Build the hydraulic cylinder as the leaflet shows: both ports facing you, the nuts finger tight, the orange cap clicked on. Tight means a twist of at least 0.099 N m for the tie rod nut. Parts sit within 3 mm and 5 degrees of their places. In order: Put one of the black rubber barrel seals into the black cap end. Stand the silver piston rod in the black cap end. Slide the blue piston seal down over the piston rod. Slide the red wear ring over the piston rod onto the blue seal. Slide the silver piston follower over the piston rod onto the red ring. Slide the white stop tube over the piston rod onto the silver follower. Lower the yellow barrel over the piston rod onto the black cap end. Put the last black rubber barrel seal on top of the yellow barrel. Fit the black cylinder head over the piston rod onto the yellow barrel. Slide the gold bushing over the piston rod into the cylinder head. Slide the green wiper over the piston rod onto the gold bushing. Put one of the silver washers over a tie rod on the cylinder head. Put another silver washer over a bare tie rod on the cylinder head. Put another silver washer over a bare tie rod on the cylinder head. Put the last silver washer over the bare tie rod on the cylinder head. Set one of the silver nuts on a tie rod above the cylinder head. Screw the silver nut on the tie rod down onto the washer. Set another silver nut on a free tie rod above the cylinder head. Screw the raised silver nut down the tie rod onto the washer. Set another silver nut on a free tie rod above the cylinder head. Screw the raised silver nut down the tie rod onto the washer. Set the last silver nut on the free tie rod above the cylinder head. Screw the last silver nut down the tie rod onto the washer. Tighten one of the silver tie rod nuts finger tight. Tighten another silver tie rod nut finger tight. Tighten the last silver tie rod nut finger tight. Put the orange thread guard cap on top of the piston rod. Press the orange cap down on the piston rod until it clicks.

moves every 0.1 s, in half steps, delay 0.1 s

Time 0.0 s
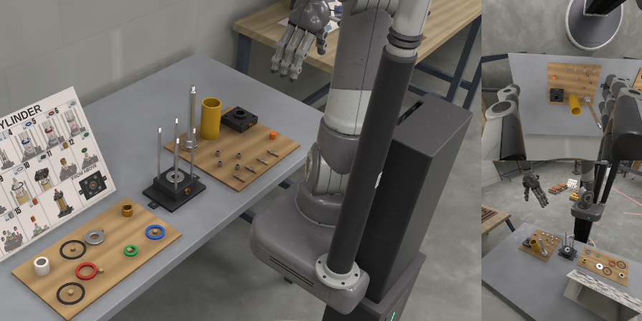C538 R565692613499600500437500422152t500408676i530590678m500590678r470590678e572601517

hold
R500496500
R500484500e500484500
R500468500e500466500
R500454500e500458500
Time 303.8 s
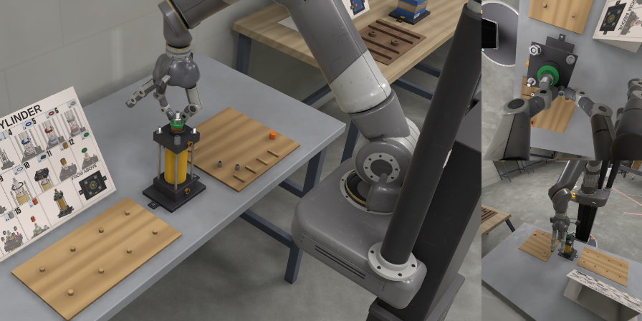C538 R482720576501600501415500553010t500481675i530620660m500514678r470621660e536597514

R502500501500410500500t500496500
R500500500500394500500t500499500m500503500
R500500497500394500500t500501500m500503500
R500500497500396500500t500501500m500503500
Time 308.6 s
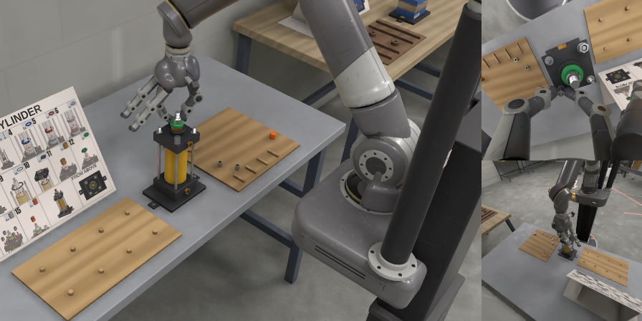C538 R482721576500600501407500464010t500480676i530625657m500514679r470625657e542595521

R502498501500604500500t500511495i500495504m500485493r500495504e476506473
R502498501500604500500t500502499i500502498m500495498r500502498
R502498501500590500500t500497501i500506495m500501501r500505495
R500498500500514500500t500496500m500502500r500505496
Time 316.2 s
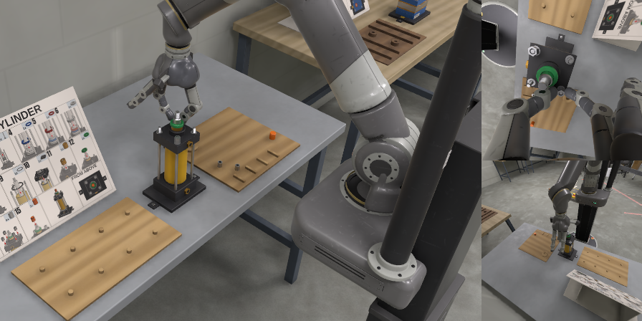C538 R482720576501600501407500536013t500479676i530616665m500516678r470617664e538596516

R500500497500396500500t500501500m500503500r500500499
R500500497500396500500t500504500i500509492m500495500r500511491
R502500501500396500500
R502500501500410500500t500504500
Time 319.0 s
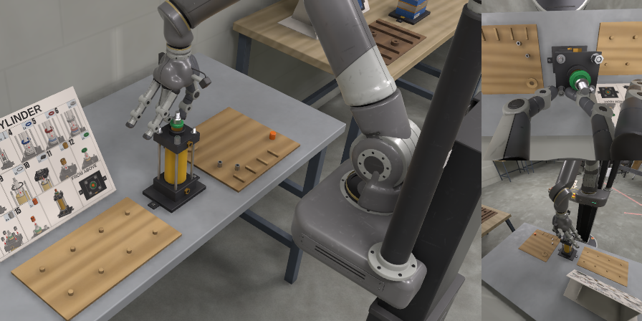C538 R483720576500600501428500431012t500480676i530622659m500516679r470625657e544595523

R500500503500606500500t500513495i500495504m500481491r500492507
R502500501500606500500t500514494i500492507m500481491r500493506e476504473
R502498501500604500500t500510496i500494505m500486494
R502498501500604500500t500502499i500502499m500495498r500501499
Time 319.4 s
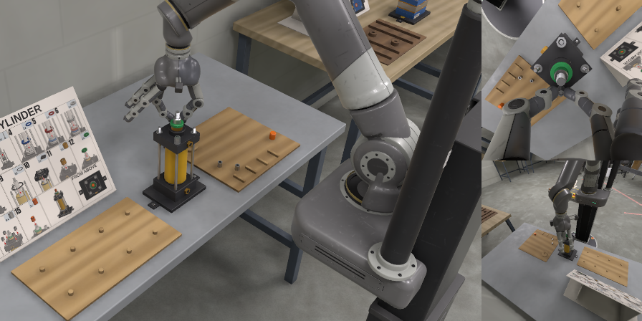C538 R482721576500600501400500504007t500482675i530618663m500513677r470619662e539596518

R502498501500590500500t500498500i500506495m500501500r500504496
R500498500500514500500t500497500i500505496m500502500
R500500500500432500500t500496500m500503500
R500500500500400500500r500502499
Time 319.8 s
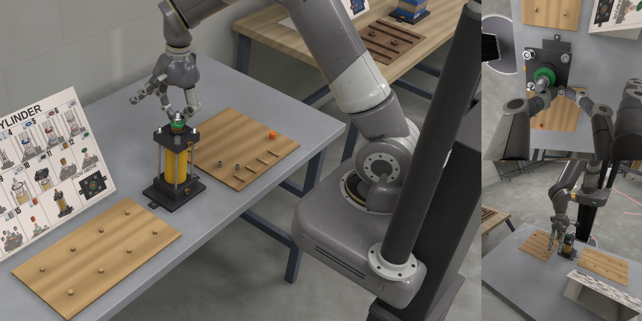C538 R482720576501600500415500553011t500480675i530619662m500515678r470620661e537597515

R501500498500394500500t500499500
R500500497500394500500e519494518
R501498498500396500500t500503500i500504496m500497500r500502498
R501500498500396500500t500504500m500496500
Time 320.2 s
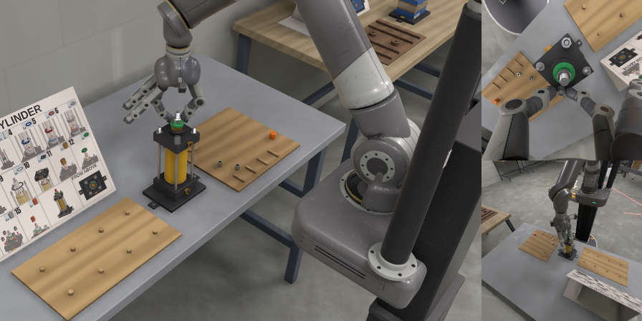C538 R482721576500600501403500475016t500478675i530621660m500517678r470622659e541595520

R500500500500410500500i500503497
R500500500500486500500t500501500m500496500
R500500500500568500500t500504499i500502498m500493498r500499501
R500500500500600500500t500509496i500499501m500485493r500493506
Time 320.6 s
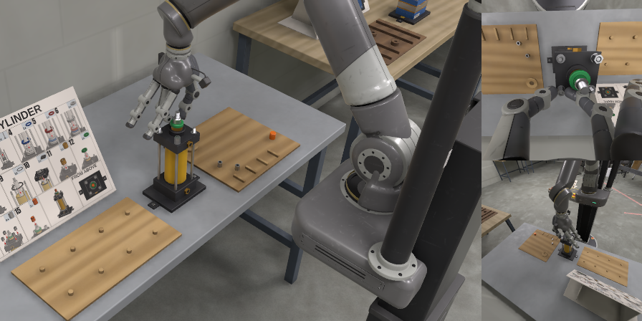C538 R483720576500600501428500431011t500480676i530621660m500515678r470624657e544595523

R500500503500606500500t500513494i500495504m500480490e477506474
R500500503500606500500i500493505r500492506
R500498503500604500500t500510497i500495504m500485494
R502498501500604500500t500503499i500502499m500495498r500501499
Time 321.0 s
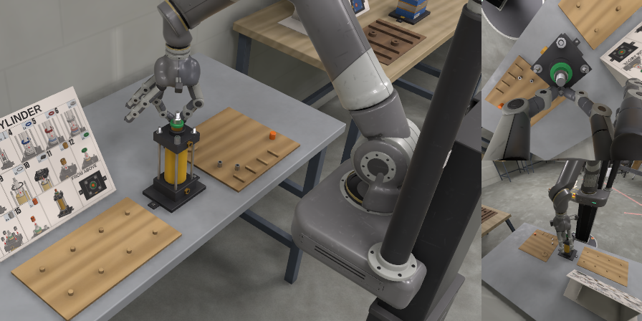C538 R482721576500600501400500504007t500482675i530616665m500513677r470617663e539596518

R502498501500590500500t500499500i500505496m500501500r500505496
R502500501500514500500t500497500m500502500
R500500500500434500500t500497500m500502500
R500500500500400500500
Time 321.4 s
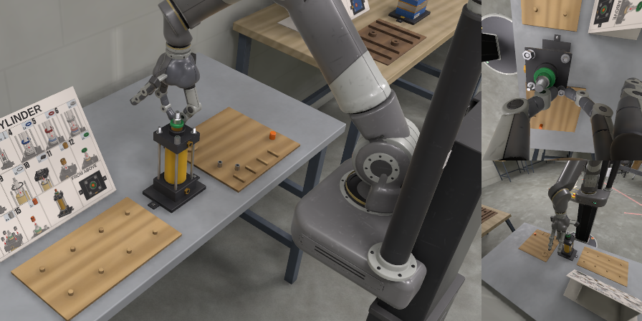C538 R482721576501600500415500553011t500480675i530616664m500515678r470619661e537597515

R501500498500394500500t500499500e517494517
R500500497500394500500t500501500
R500500497500396500500t500503501i500509492r500505496
R502498501500396500500
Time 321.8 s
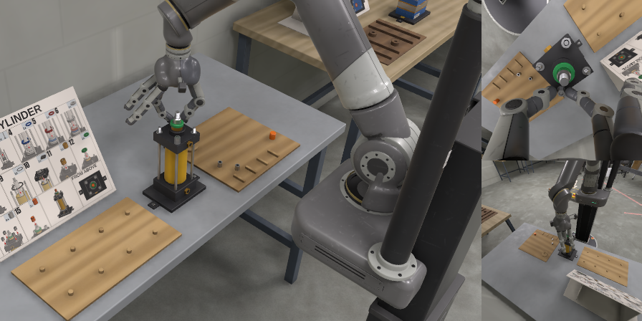C538 R482721576500600501403500475015t500478675i530616665m500517678r470620661e541596520

R502500501500410500500t500501500i500508493m500497499r500503498
R500500500500486500500t500505498i500503497m500489497r500496503
R498500499500568500500t500510496i500498502m500481493r500493506
R498500499500602500500t500513495i500494505m500478491r500491507
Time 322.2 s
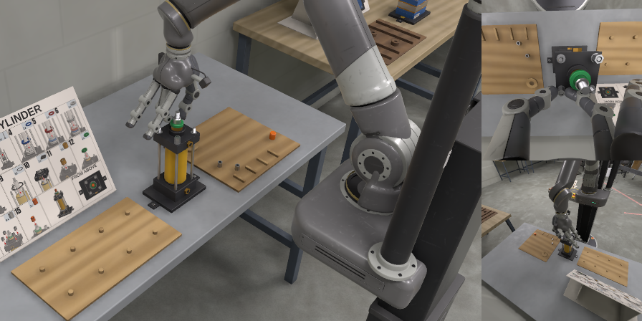C538 R483720576500600501428500431010t500481676i530621661m500515677r470623658e544595523

R500500500500606500500i500493505m500481491r500494505
R502500501500604500500t500514494i500492506m500481491r500496503e476504473
R502498501500604500500t500510496i500496503m500485494
R502498501500606500500t500503499i500502498m500494498r500501499
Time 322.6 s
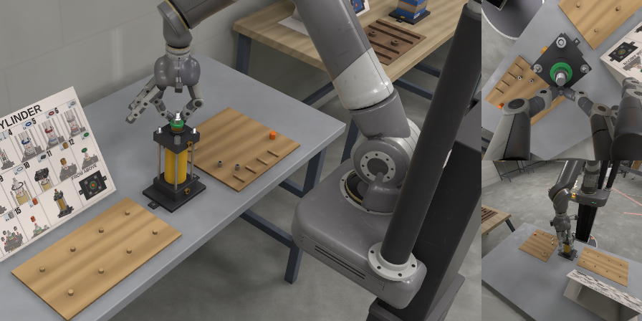C538 R482721576500600501400500504007t500482675i530612667m500513677r470611668e539596518

R502500501500598500500t500499500i500505496m500500499
R502500504500560500500t500498500m500501499
R502500504500520500500t500496500i500503498m500502499
hold
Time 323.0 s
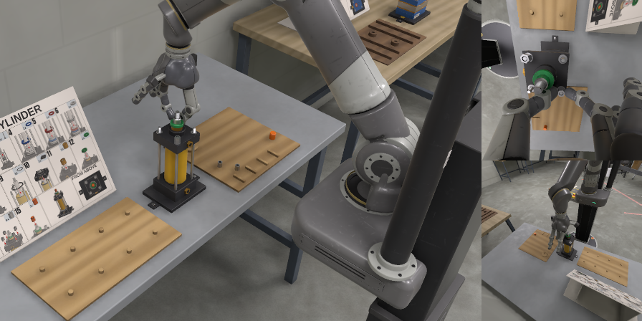C538 R482720576501600500424500565012t500480675i530615665m500516678r470612668e536597514

Rr500501500
Rt500498500
R501500498
hold
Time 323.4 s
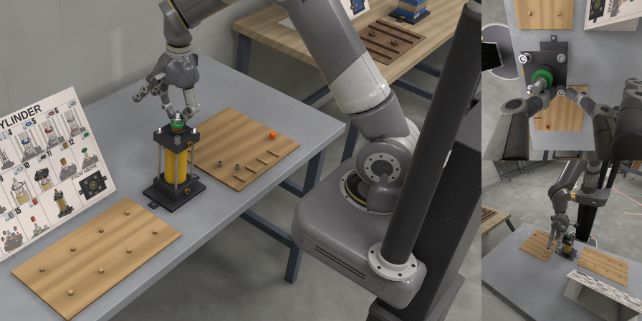C538 R482720577501600500425500566015t500478675i530616664m500517677r470613667e536597514

hold
hold
hold
R498500499500462500500
R498500499500424500500t500498500
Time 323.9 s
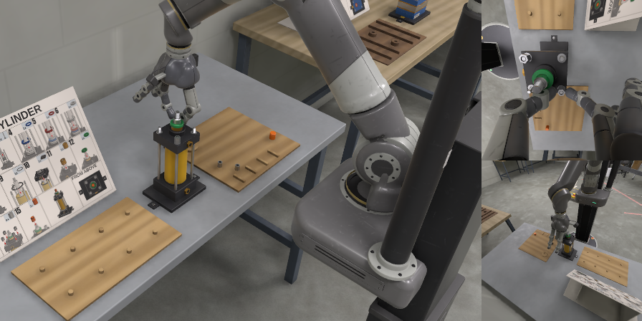C538 R482720576501600500422500562016t500477675i530616664m500517677r470610669e536597514

R500500500500412500500t500500501
R500500500500418500500t500501500i500504497m500502500r500508494
R500500500500450500500i500506495m500503501r500511492
Rt500501500i500506495
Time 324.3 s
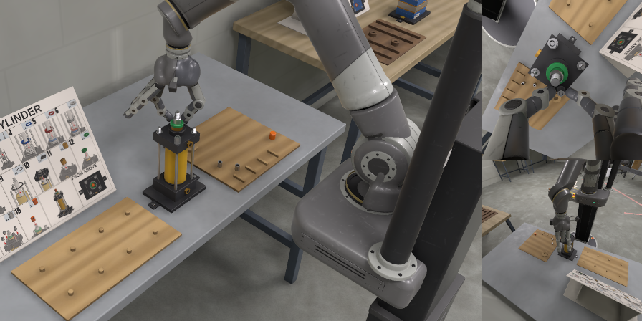C538 R482721576500600501400500505017t500477676i530618663m500518677r470614666e539596518

Ri500505496
Rt500503500i500503497m500497500r500506494
Rt500504500m500495500
Rt500504500
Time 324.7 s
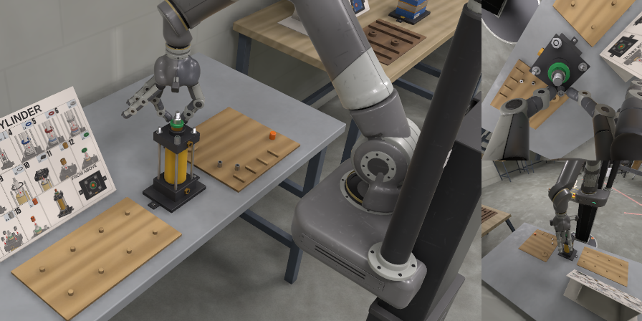C538 R482721576500600501400500502016t500479676i530622660m500518678r470620661e540596519

Rt500504500i500503497m500495500
Rt500499500m500495500
Rt500502500m500497499
Rt500507497i500501499m500489495r500503498
Rt500513495i500497502m500482491r500499501
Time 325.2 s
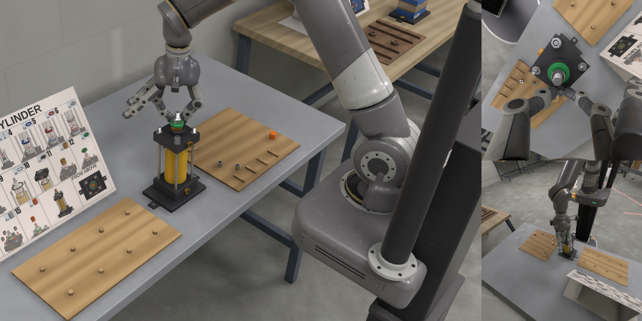C538 R482721576500600501400500503010t500481676i530620661m500514678r470619662e540596519

Rt500514494i500494505m500480490r500494504
Rt500514495i500494505m500480491r500491507
R500498500500502500500i500496503r500492506
R500498500500516500500i500496503r500492505
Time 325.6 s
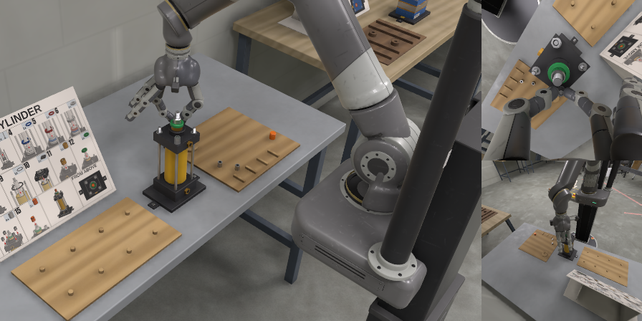C538 R482721576500600501400500503007t500482675i530613667m500513677r470614666e540596519

R500498500500532500500r500494504
R500498500500540500500i500497502r500494503
R500498500500542500500r500494503e488502483
R500500500500538500500
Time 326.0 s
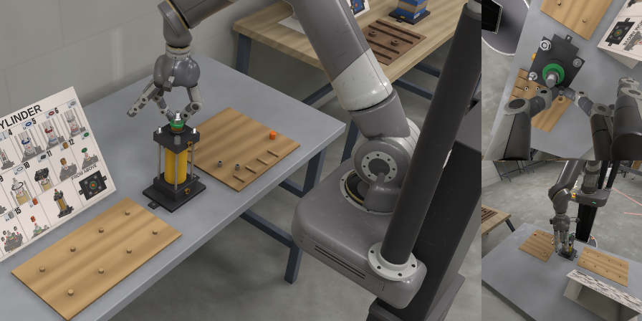C538 R482721576500600500404500527007t500482676i530608670m500513678r470605672e539596518

R500500500500534500500r500494503
R500500503500520500500t500514494i500499500r500494503
Rt500510496m500484493r500496502
Rt500504499i500501500m500495498r500502499
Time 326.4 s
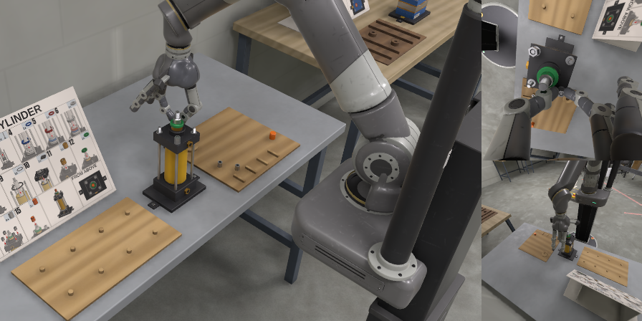C538 R482721576500600500411500546008t500482676i530607671m500513678r470598675e537597515

Rt500499500m500501500r500504498
Rt500498500m500502500
R502500501t500497500m500503500
Rt500497500m500503500
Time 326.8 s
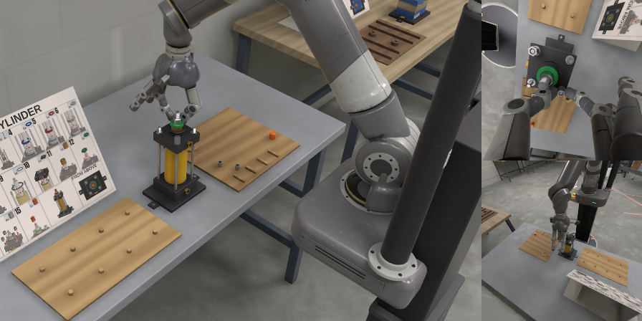C538 R482721576500600500411500546012t500480676i530608670m500516678r470601673e537597515

hold
Rt500499500i500505497m500503500r500507496
Ri500510492r500515491
Ri500510492r500516489
Ri500510492r500514490
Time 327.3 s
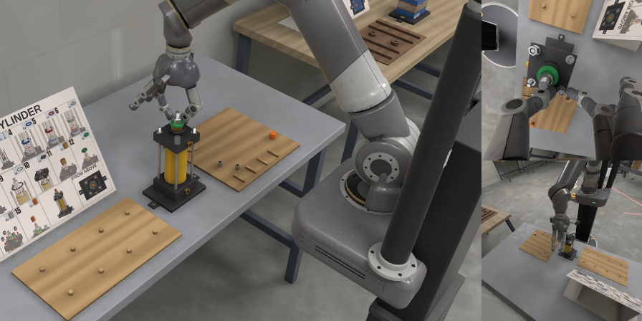C538 R482721576501600500411500546018t500477676i530612667m500519678r470608669e537597515

Ri500508493r500509492
Rr500506495
Ri500503497
Rr500502498
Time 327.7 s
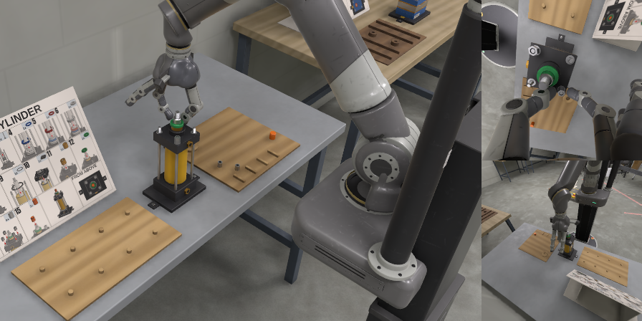C538 R482721576501600500411500545019t500477676i530622659m500520678r470622659e537597515

Rr500501499
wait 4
R502500501i500501500
hold
hold
hold
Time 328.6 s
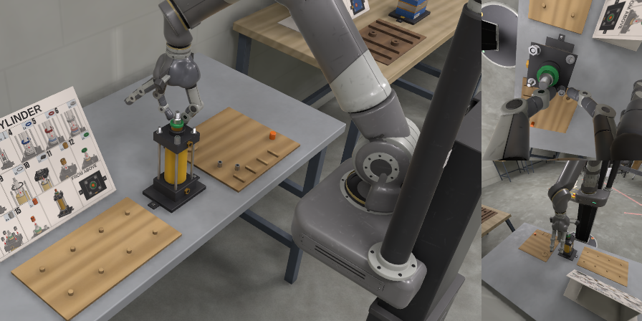C538 R482721576501600500411500545019t500477676i530625656m500520678r470625657e537597516

R500480500
R502462501500502500500t500499500m500501500
R518460507502504501500
R538476513502506501500m500502500
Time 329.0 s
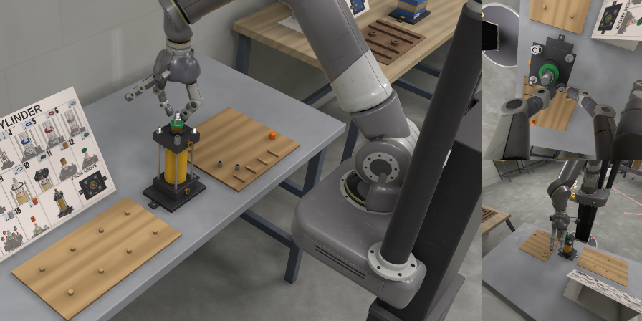C538 R482716577500600500411500546019t500477676i530625657m500520678r470625657e539595515

R556518520500510500500m500501500
R566560523500512500500t500499500m500501500
R568578524500514500500
R570580525502514501500m500501500
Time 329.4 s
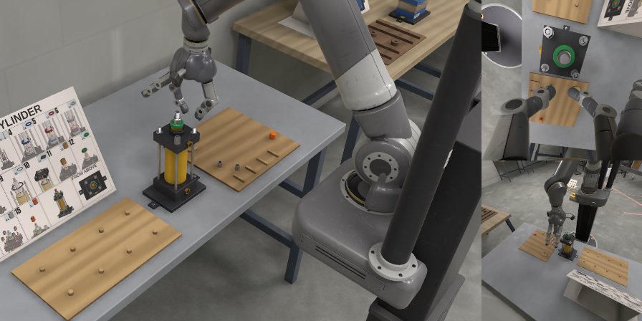C538 R494720581500600501415499552021t500476676i530625657m500521678r470625657e542593516

R571578524502512501500
R572578522502512501500t500499500m500501500
R569578522502512501500
R566578523502512501500t500499500m500501500
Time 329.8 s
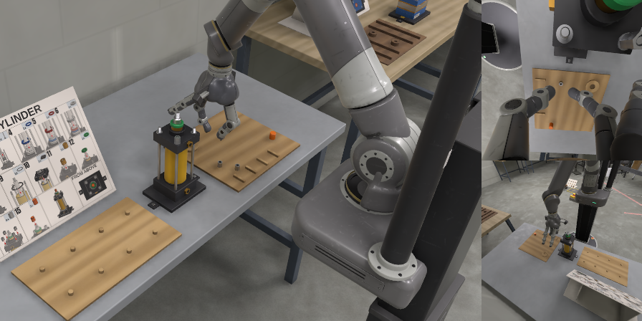C538 R509738586499600502420498560023t500476676i530625657m500522678r470625657e541597525

R562578522502512501500
R555574518502510501500
R540560511502506501500
R521542506502504501500
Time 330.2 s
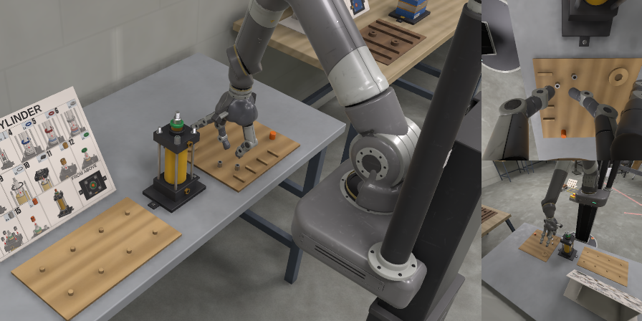C538 R523756591499600502426498567025t500475676i530625657m500523678r470625657e541604537

R509522502
R503508503
hold
hold
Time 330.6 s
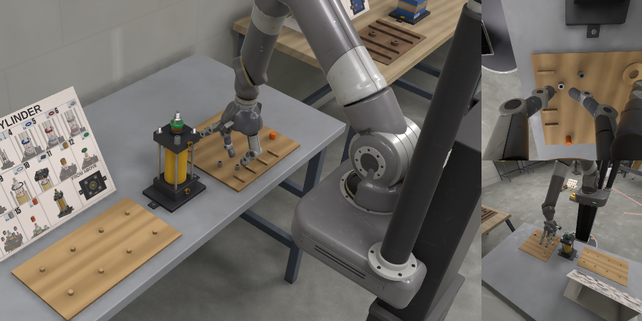C538 R526762592499600503427497568025t500475676i530625657m500523678r470625657e542608541

hold
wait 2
R500518503e489514507
R500536503500502500500
R499536502
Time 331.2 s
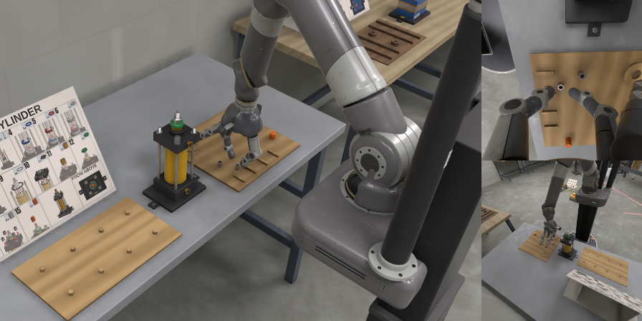C538 R526764592499600503427497569025t500475676i530625657m500523678r470625657e541609542

R502526501
R501514498
hold
Rt500505500m500495500
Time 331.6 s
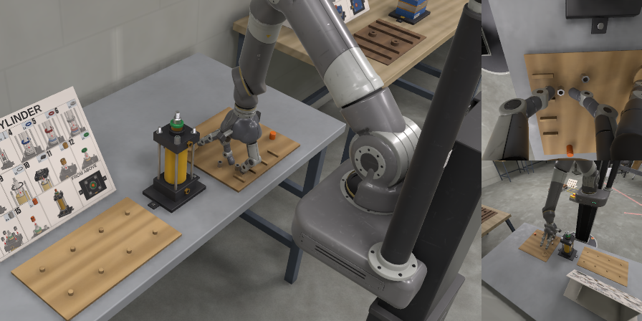C538 R526769592499600503428497569024t500475676i530625657m500523678r470625657e539613545

hold
Rt500506500m500495500
Rt500506500m500495500
R499502502t500506500m500495500
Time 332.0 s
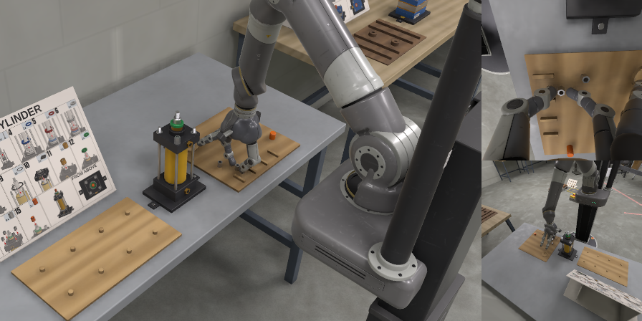C538 R526769592499600502428498569015t500479676i530625657m500518678r470625657e539613545

Rt500506500m500495500
Rt500501500m500499500
Rt500504498i500499501m500493497r500498502
Rt500507497i500495504m500488495r500493506
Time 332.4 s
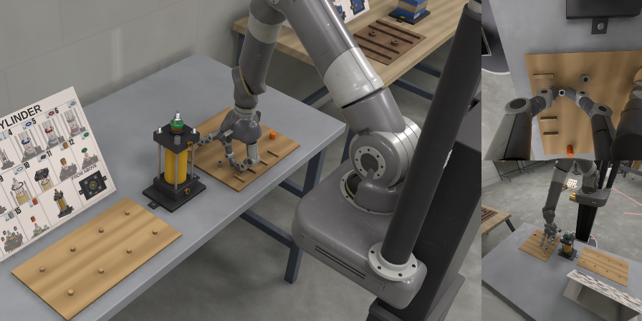C538 R526769592499600502428498569010t500482677i530625657m500516679r470625657e539613545

Rt500510495i500492507m500485493r500493506
Rt500510496i500493506r500492506
Ri500492506r500492506
Ri500491506r500492506
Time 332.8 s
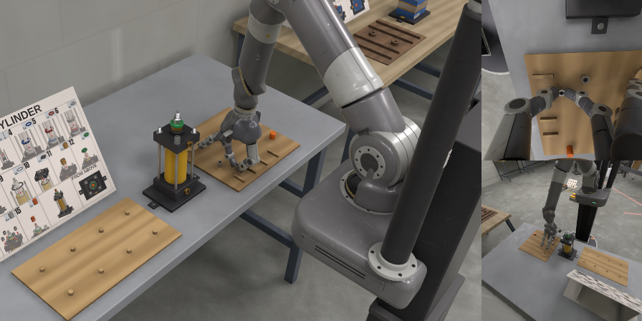C538 R526769592499600503428497569007t500483675i530617663m500514678r470616664e539613545

Ri500493505r500492505
Ri500492505r500492505
R500498500i500492505r500492505
R500480500r500492505
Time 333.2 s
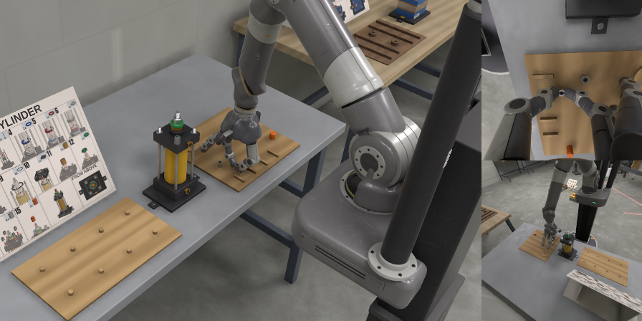C538 R526769592499600503428497569007t500483675i530607671m500514678r470606670e539613545

R500456500i500495503r500492504
R501428498
R501408498
R498400499r500497501
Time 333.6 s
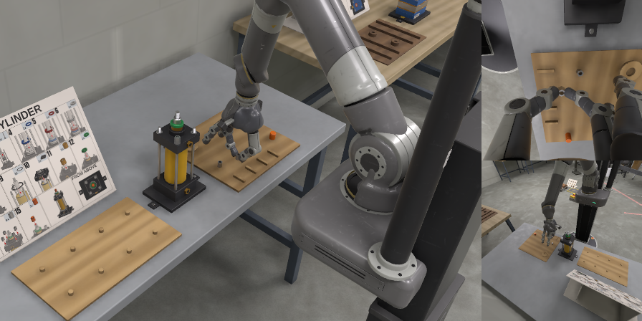C538 R526757592498600503428497569007t500483675i530601674m500514678r470597675e542606540

R494398495
R480400484498498499500
R466404472498496499500
R449416461498496499500
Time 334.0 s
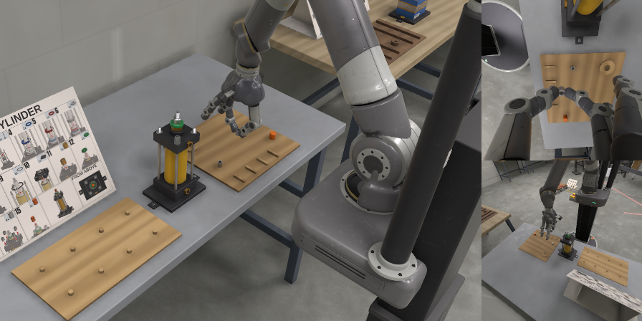C538 R523734590498600503427496568007t500483675i530601674m500514678r470595676e548594527

R437428454498496499500
R427442447500494497500
R424454441500492497500
R424462438498492499500
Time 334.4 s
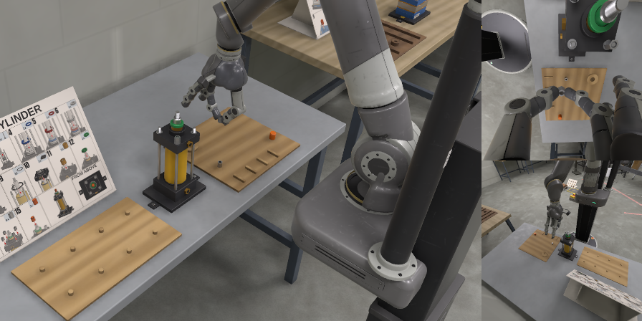C538 R509719579498600503424497565007t500483675i530601674m500514678r470595676e552587514

R430470443499494502500
R447488460500496500500
R466504475e482508488
R483508489497498500500e487506494
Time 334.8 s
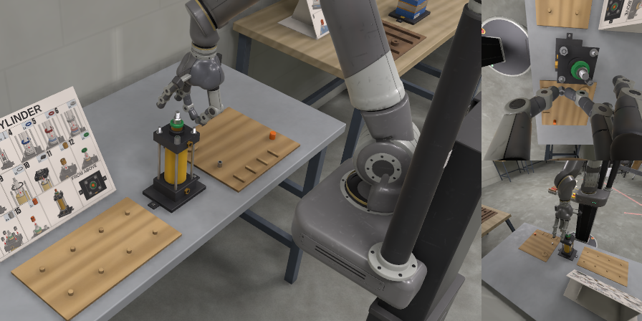C538 R495714568499600503422497562007t500483675i530601674m500514678r470595676e550586508

R495504496499498502500
hold
hold
hold
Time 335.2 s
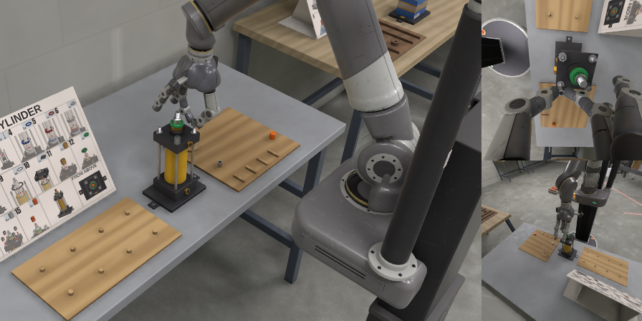C538 R494715567498600503421497561007t500483675i530601674m500514678r470595676e549587507

R500500500
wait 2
R501504498502500501500
R503508497503500503500
R503508497
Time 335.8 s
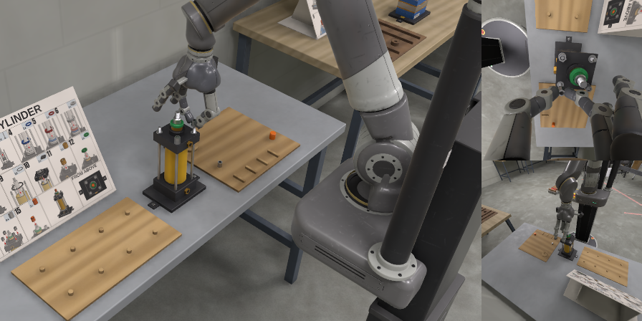C538 R494716567498600503421496561007t500483675i530601674m500514678r470595676e549587507

R501508498
R500510500
R500510500
R500508500
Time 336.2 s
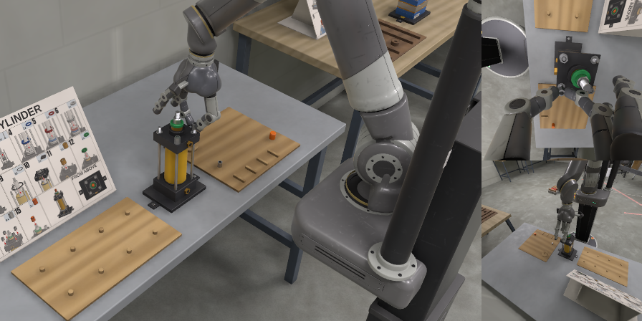C538 R494718566497600504421495561007t500483675i530601674m500514678r470595676e549587507

R500508500
hold
hold
hold
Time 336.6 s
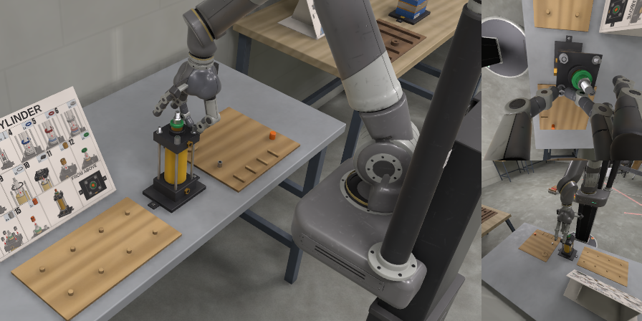C538 R494719567497600504421495561007t500483675i530601674m500514678r470595676e548588507

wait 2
R499500502495508496500t500511496m500483493
R499500502492522494500
R499502502494552495500
R500500500498582499500
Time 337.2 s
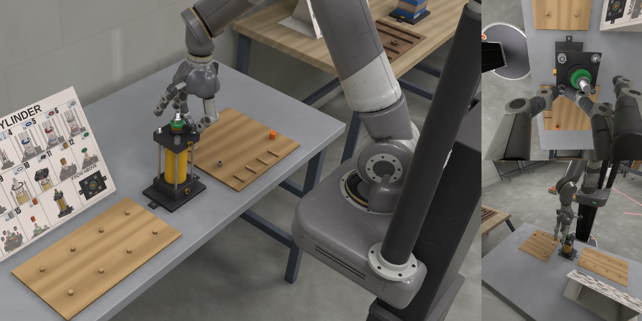C538 R494719567500600501426499568007t500483676i530601674m500514677r470595676e546589508

R500500500500596500500
R502500501500598500500
R502500501500598500500
R502500501500598500500e473512470
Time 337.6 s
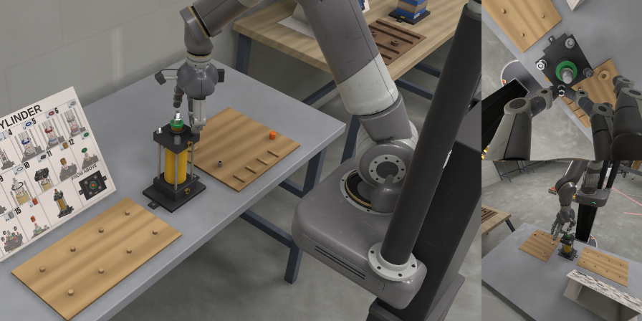C538 R494719567501600500487500599007t500483676i530601674m500514677r470595676e542590504

R502500501500600500500
R503500500500594500500t500509497m500487495
R503500500500558500500t500503499m500496499
Rt500499500m500501500
